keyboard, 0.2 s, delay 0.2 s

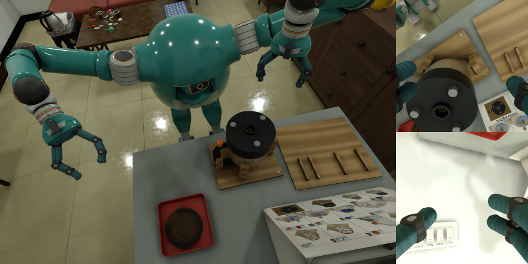R -336 462 208, 53 54 -66, 78 0 62, 50, tips 0 -34 145, 12 34 147, -12 33 146. L 192 447 450, 0 100 1, 91 0 -42, 89, tips 0 54 146, 12 -53 147, -12 -53 147. Base. Camera 784, -9 84 53, 99 11 0

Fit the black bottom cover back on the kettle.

-
